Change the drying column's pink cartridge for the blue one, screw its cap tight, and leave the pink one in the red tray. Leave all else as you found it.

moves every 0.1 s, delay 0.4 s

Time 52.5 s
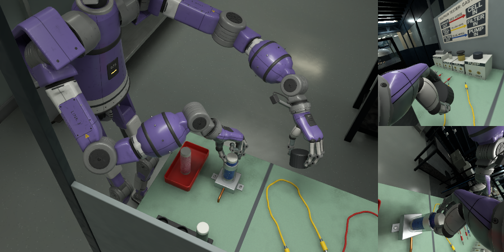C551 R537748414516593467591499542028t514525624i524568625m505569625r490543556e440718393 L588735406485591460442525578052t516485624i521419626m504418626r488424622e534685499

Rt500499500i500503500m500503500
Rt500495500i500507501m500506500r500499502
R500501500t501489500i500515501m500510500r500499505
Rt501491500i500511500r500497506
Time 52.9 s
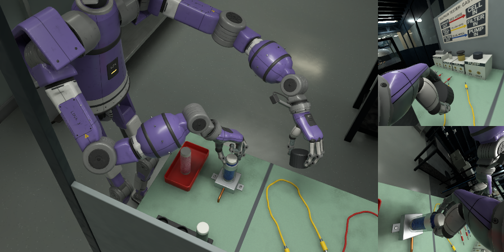C551 R537748414517593467591499542032t514522624i524568625m505570625r490543556e440718394 L588735406485591460442525578052t515485624i521419626m504418626r488424622e534685499

Ri500505500m501504500r500498507
R500499500t500499500m501501500r500499505
R499494500
R498486499r500500502 L500500501
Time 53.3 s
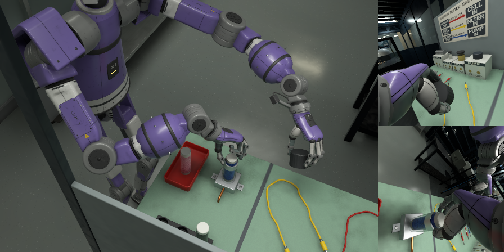C551 R537749414516593467591499542049t515515624i524579626m505578625r490542559e440718394 L588735406485591460442525578052t515485624i521419626m504418626r488424622e534686499

R497476498
R496468495500501500500e505488489
R488472484500505500500e496489485
R478480469500509500500
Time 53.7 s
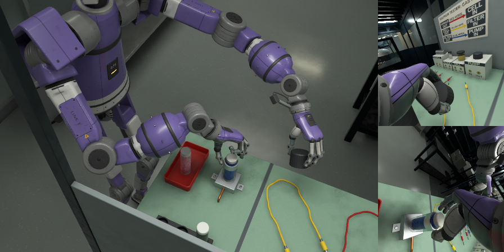C551 R537747414516593467591499542053t515512624i524581626m506581625r490540565e440718394 L588735406485591460442525578052t515485624i521419626m504418626r488424622e534685499

R470489457500512501500 L496499500501496501500t501468492
R466496452500513501500 L492500500503492503500
R470499458499512501500 L488499501504488505500
R476500467499510501500 L485499502504485507500
